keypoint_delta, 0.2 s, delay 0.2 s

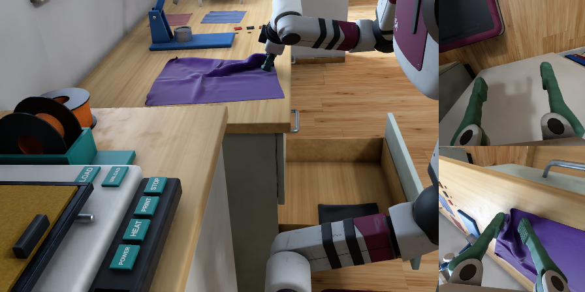R 96 451 1154, -18 80 57, -29 51 -81, 27. L 53 725 433, 0 100 0, -14 0 -99, 100. Camera 1239, -5 53 85, 100 9 0

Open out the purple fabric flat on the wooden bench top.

R500496501502497505498504493
